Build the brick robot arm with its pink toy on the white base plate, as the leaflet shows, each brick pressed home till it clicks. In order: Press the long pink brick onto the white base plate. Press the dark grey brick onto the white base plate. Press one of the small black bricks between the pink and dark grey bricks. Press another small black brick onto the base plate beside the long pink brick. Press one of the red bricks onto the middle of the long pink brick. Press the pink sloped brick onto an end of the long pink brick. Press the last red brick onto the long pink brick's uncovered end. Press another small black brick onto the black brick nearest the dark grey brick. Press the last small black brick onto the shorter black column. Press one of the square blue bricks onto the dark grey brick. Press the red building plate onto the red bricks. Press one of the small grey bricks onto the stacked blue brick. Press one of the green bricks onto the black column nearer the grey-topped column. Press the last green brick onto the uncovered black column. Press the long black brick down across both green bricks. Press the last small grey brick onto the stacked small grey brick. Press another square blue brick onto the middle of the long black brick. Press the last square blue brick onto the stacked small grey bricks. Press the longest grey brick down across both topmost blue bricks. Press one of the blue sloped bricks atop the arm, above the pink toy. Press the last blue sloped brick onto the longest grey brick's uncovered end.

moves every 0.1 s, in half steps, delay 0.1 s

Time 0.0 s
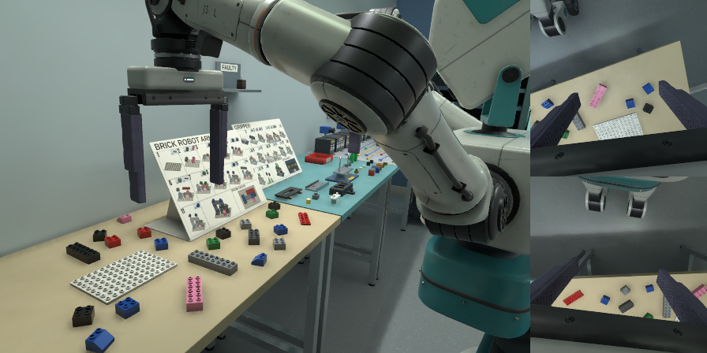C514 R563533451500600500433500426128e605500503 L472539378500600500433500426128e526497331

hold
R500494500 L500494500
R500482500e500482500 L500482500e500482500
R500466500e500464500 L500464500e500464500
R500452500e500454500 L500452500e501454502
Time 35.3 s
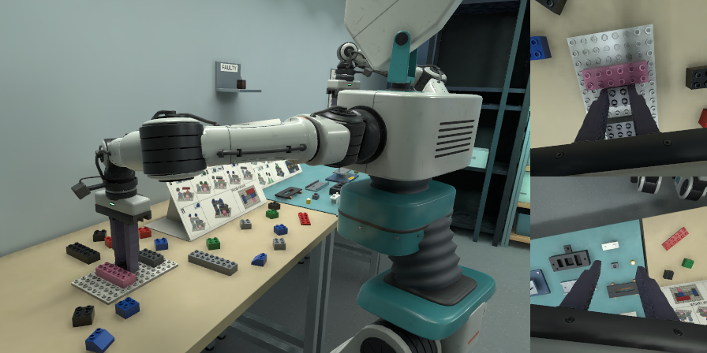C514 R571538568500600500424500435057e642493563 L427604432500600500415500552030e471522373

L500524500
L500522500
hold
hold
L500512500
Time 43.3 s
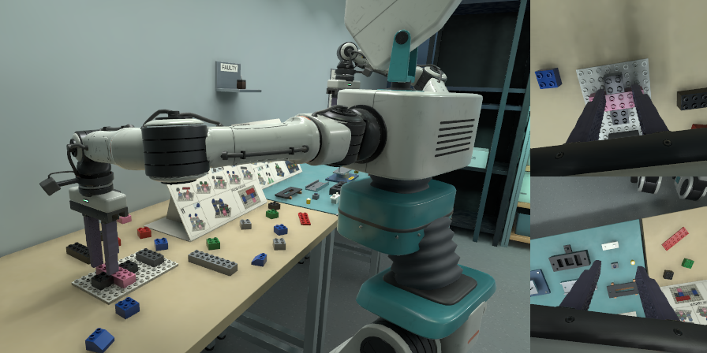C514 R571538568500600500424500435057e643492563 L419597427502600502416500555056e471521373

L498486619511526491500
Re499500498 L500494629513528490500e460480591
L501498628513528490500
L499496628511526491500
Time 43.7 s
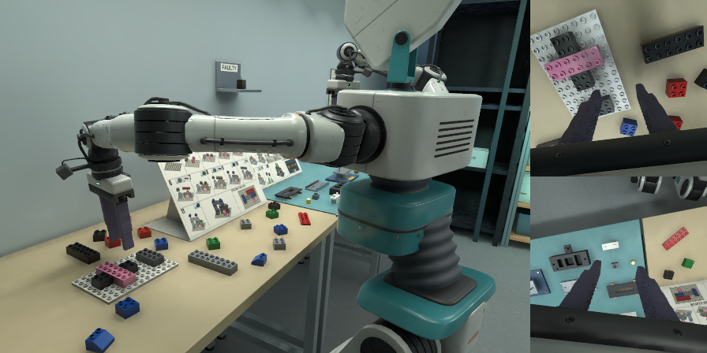C514 R571538568500600500424500435057e643492563 L419595450510599509427501569056e464519387

L502500626511526491500
L501500617509524492500
L499500602507518493500
L499500575505510497500
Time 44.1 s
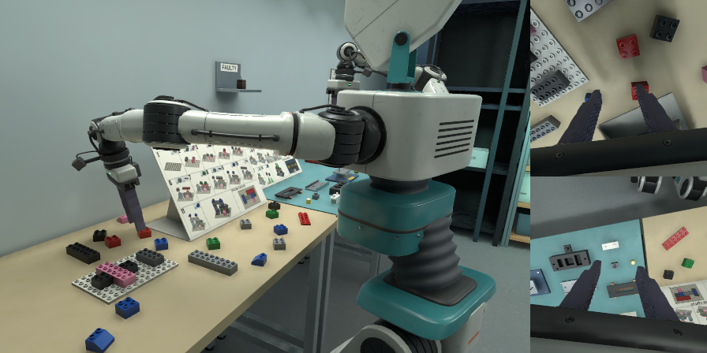C514 R571538568500600500424500435057e643492563 L419595476519597513442501581056e459519412

L500500549502504499500
L499500524
hold
hold
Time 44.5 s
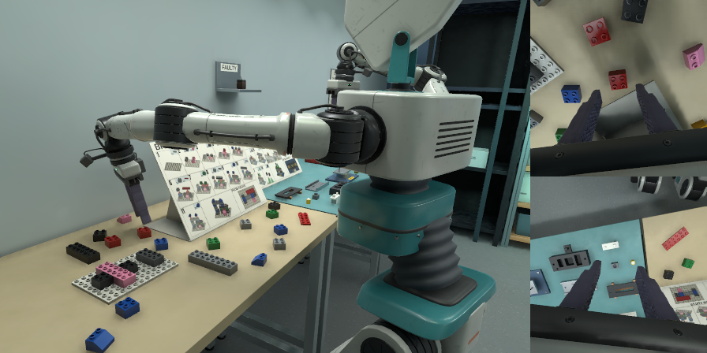C514 R571538568500600500424500435057e643492563 L419595486521597513444501583056e459521425

hold
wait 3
L499500498
hold
hold
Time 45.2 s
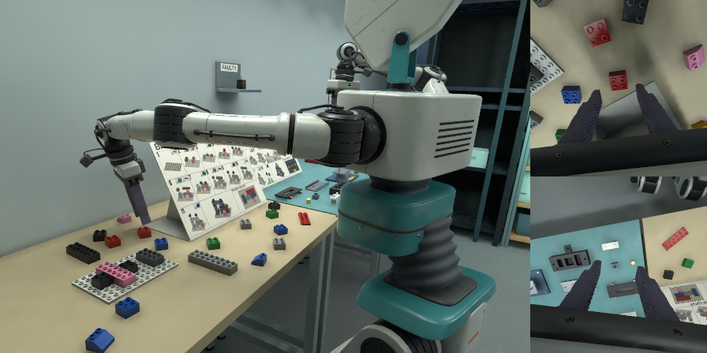C514 R571538568500600500424500435057e643492563 L419595485521597513444500583056e459521425

hold
L498518501500502500500
L499538503500504500500e502512511
L502546503e502512511
L503540501
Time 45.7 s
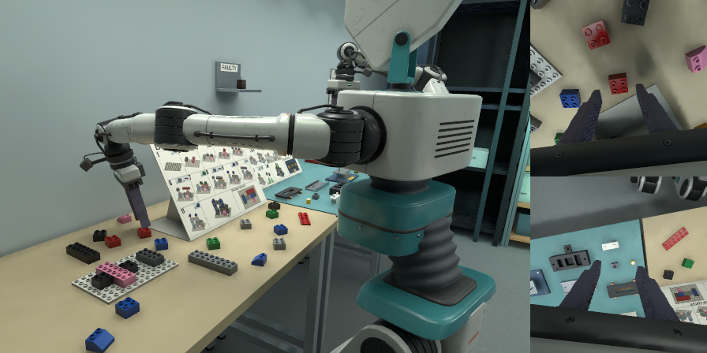C514 R571538568500600500424500435057e643493563 L419600486521597513446501584056e460523427

L502526499
L500514500500500500460
L498504501500500500460
L500502500500500500460
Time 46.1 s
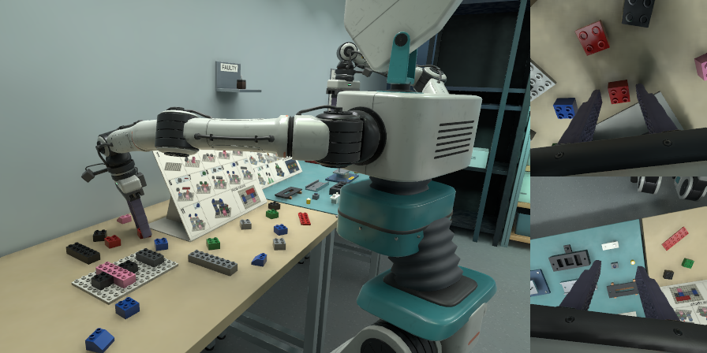C514 R571538568500600500424500435057e642493563 L419605485521597513446501584056e460525427

L500500500
L500500500500500500460
L500500500500500500467
L500496500
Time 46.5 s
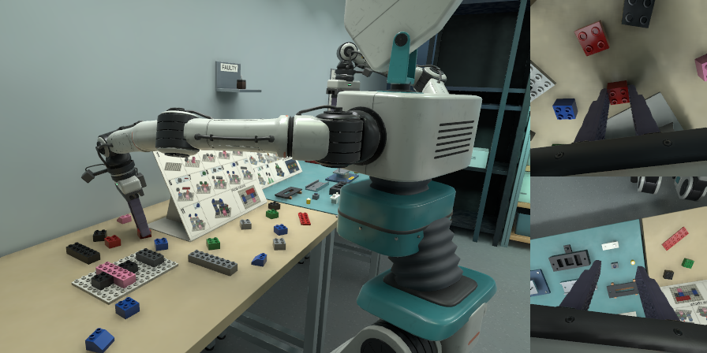C514 R571538568500600500424500435057e642493563 L419605486521597513446501584031e460525427

L501480497
L501460490500498500500
L503448463502492499500
L505448431502484499500
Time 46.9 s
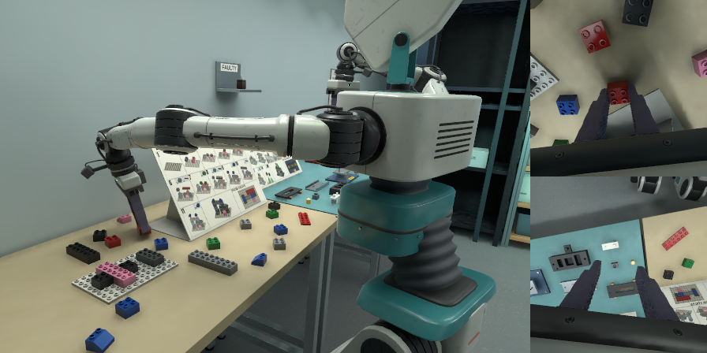C514 R571538568500600500424500435057e642493563 L419601485521597513445501584030e459523425

L506460400500476500500
L509476384499474498500
L510488379501472497500e523496378
L509496377501472497500
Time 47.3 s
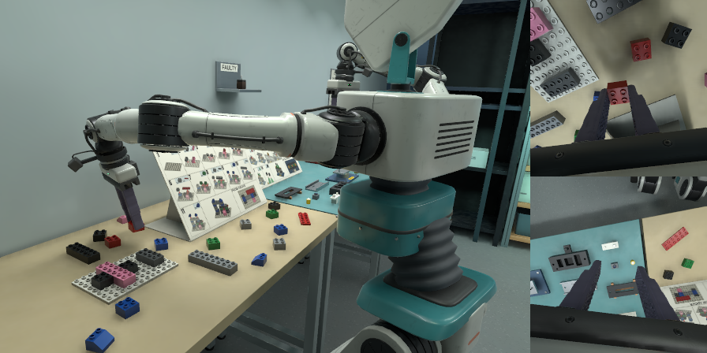C514 R571538568500600500424500435057e642493563 L421592465517597517433500574030e460518400

L509502377499472498500
L509504382499474498500
L507506397499480498500
L504510415499488498500
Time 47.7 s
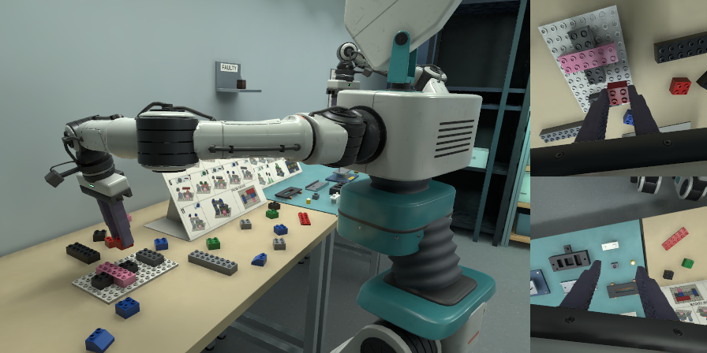C514 R571538568500600500424500435057e643492563 L423592439514597521419499558030e469521375

L502516447497494499500
L502522473
L501516490
hold
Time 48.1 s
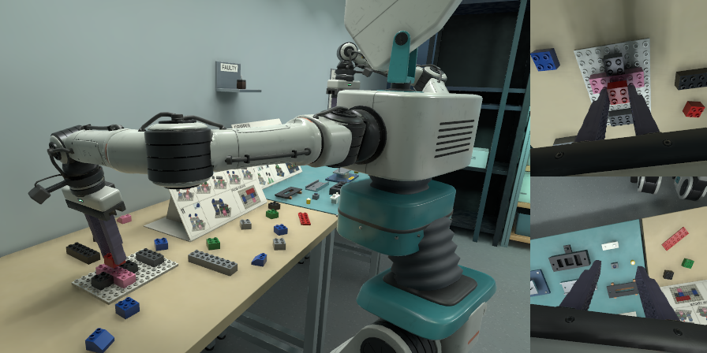C514 R571538568500600500424500435057e643492563 L423596426513597520415501553030e475523367

hold
L500506500500498500500
L498514501
L502512499
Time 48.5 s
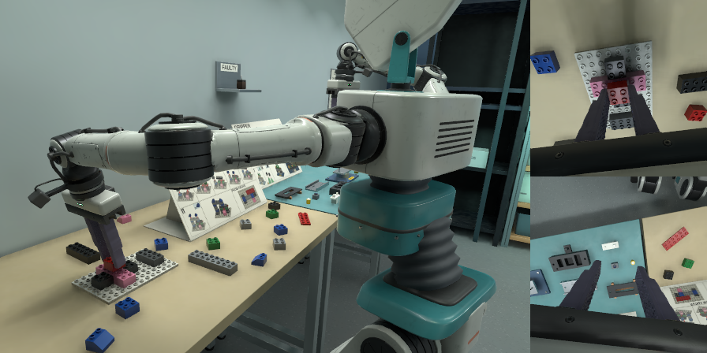C514 R571538568500600500424500435057e643492563 L423597426513597521415500552030e475523367

hold
L501502502
L498502504
L498502501
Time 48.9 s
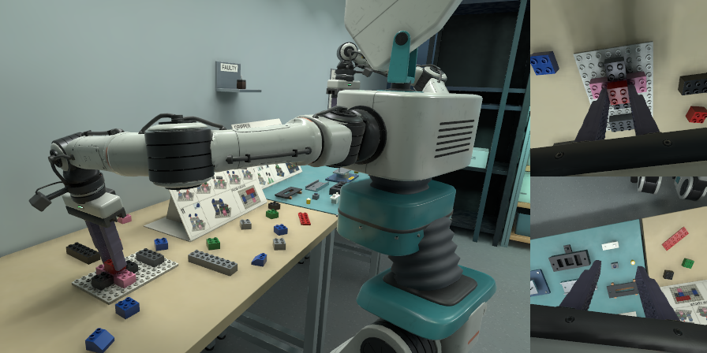C514 R571538568500600500424500435057e643492563 L423598426513597521415500552030e474523368

L500504496
L500508496
L499516498
L500522500
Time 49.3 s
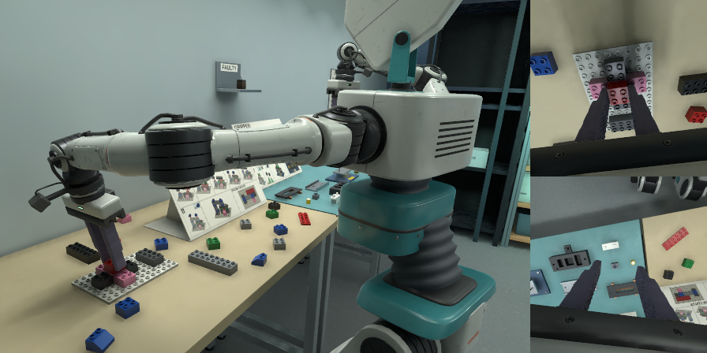C514 R571538568500600500424500435057e643492563 L423598426513597521415500552030e474523368

L499524498
hold
L501522497
hold
hold
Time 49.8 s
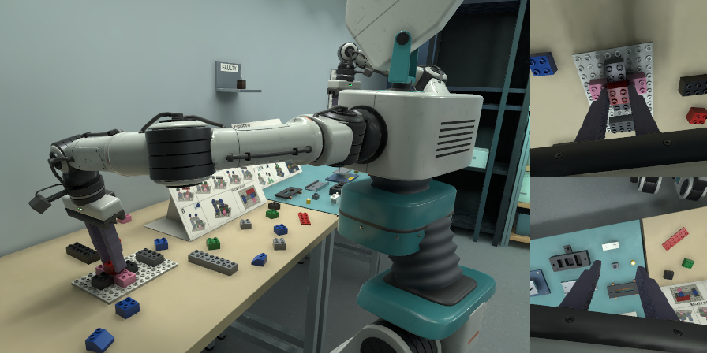C514 R571538568500600500424500435057e643492563 L423599426513597521415500552030e474523368

L501512497500500500500
L501504497502500499514
L502502499502500499513
L502502499500500500500
hold
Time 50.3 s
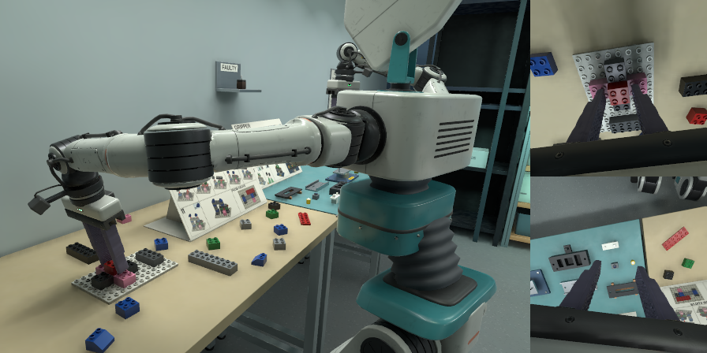C514 R571538568500600500424500435057e643492563 L423599426514597521415501552044e474523368

L500496500
L500474500
L498450501500500500513
L498442501
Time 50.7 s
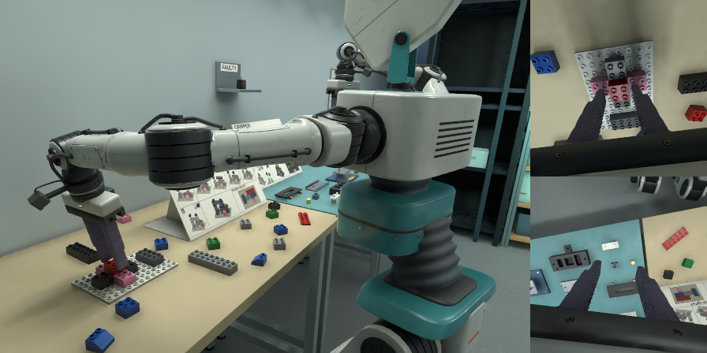C514 R571538568500600500424500435057e643492563 L423595426513597521415500552043e475523367

L500450500
L502470499
hold
hold
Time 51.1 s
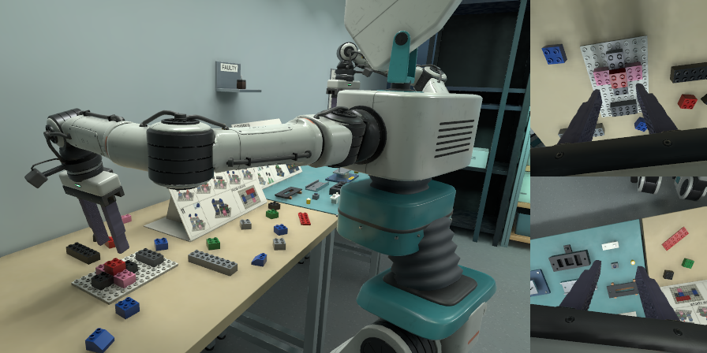C514 R571538568500600500424500435057e643492563 L423587426513597521415500552056e475522367

hold
hold
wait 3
B509500500
B524500500
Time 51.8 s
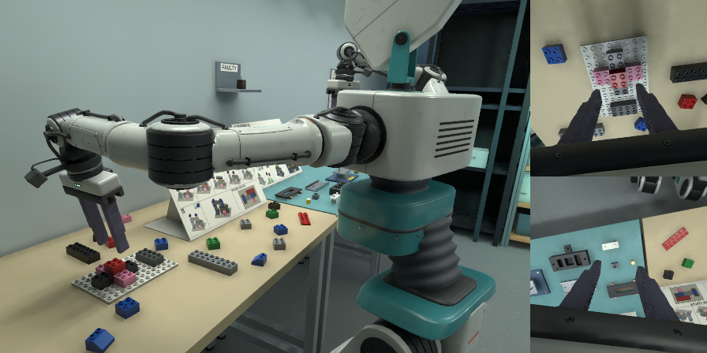C514 R571538568500600500424500435057e643492563 L423587426514597521415501552056e475522367

L498502504500500500500 B539500500
B544500500
B540500500
B526500500
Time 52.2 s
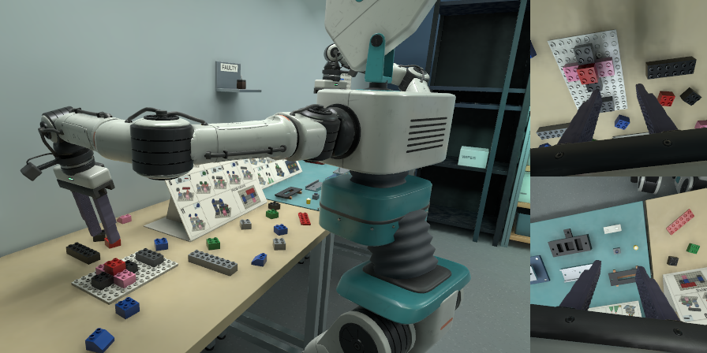C514 R560538581500600500424500435057e634492573 L413587438513597521415500552056e466522378

B510500500
hold
hold
hold
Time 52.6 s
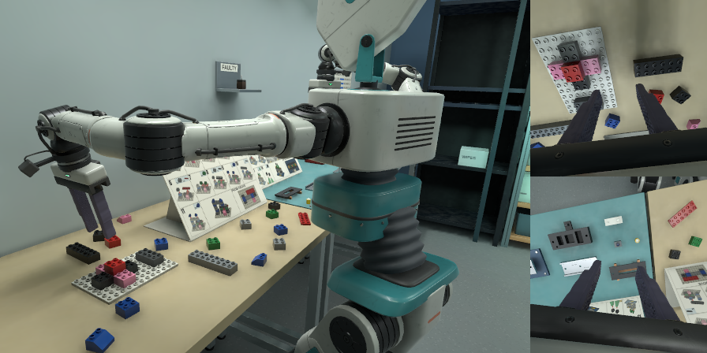C514 R557538584500600500424500435057e629492579 L410587442513597521415500552056e461522383

L498502501
hold
hold
hold
L495502519500496500540
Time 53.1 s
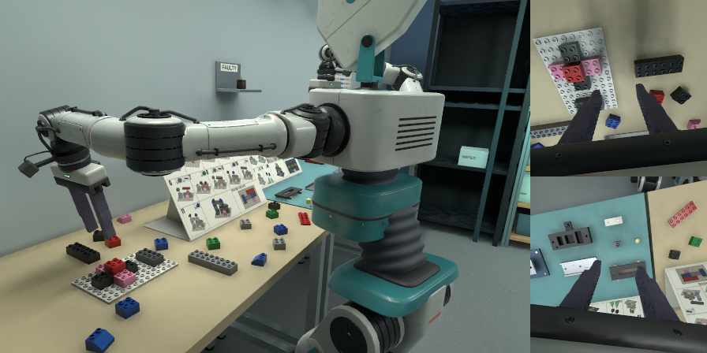C514 R557538584500600500424500435057e629492578 L410587441513597521415500552056e462522383

L487506541500486500540
L476510569500464500540
L469514592503440501540
L465514604503426501540
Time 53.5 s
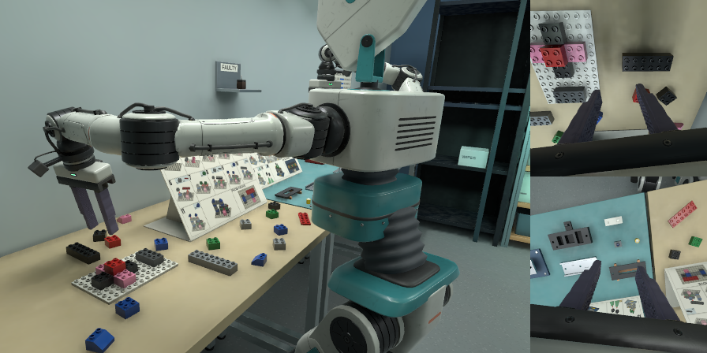C514 R557538584500600500424500435057e629492579 L406589453509597524406500535067e458522387

L463514605503418501540
L462514606503416501528
L463514605504416502500e470490570
L462514603504416502500e470486582
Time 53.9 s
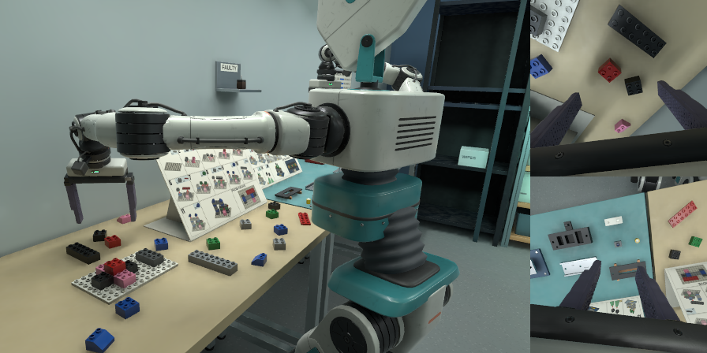C514 R557538584500600500424500435057e629492579 L398592476494596526403500475125e452521399

L463512600502418503500
L465512592502430503500
L470512582502446503500
L478510560501468502500
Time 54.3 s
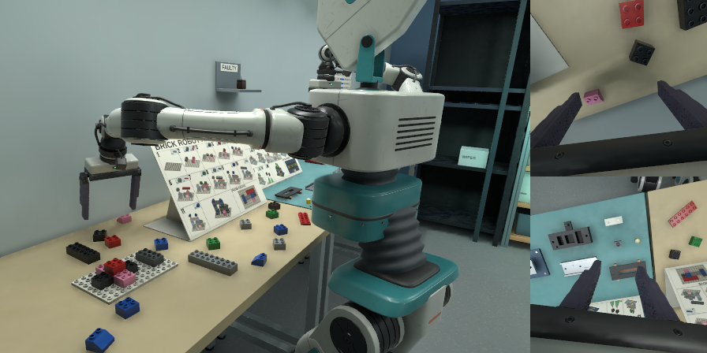C514 R557538584500600500424500435057e629492579 L390595498478596519435500424125e446519424

L486504539501486502500
L493502519
hold
hold
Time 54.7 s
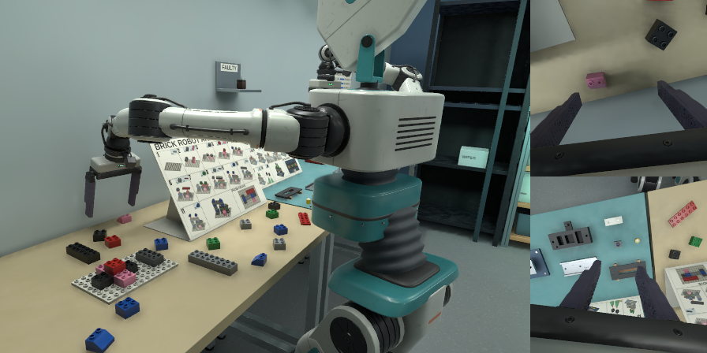C514 R557538584500600500424500435057e629492579 L388596504477596517440500420125e445519430

hold
L501518497
L501538497
L502546499
L501540502
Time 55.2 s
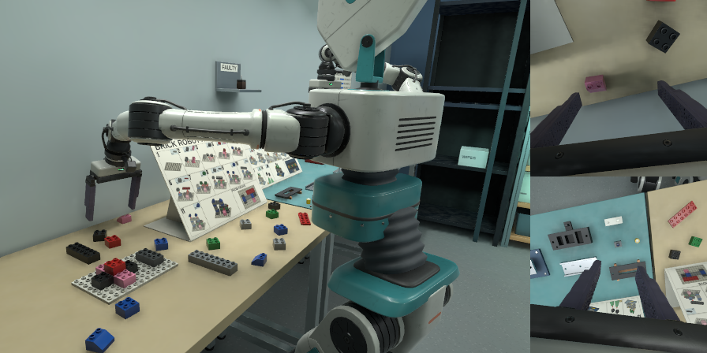C514 R557538584500600500424500435057e629492579 L389601504477596517439500420125e445522431

L500526500
L500514500500500500460e499496506
L500506500500500500460e500494504
L500500500500500500460
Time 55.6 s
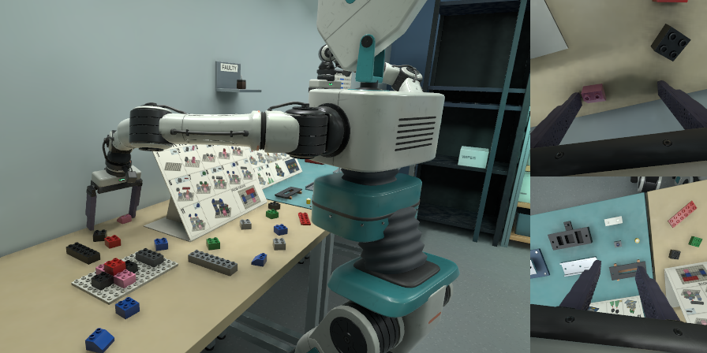C514 R557538584500600500424500435057e629492579 L389606504477596517439500420125e445523432

hold
L500498500500500500460
L501498502500500500460
L501500502500500500460
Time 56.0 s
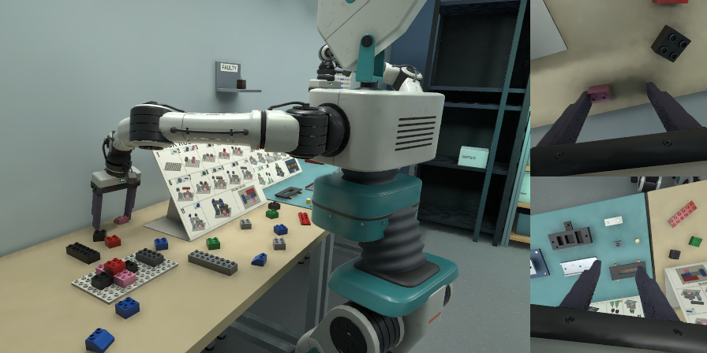C514 R557538584500600500424500435057e629492579 L389606504477596517439500420084e445522432

L500500500500502500460
L500500500500502500460
L500500500500500500460
L500500500500500500490
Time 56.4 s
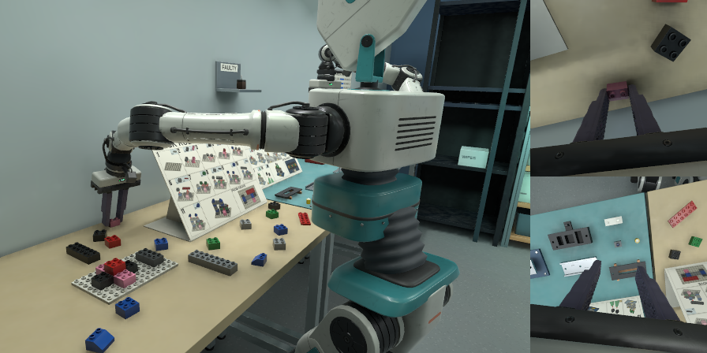C514 R557538584500600500424500435057e629492579 L389606504477596518439500421031e445523432

L500500500500500500490
L500496500500500500490
L501478497
L503454489500498500500
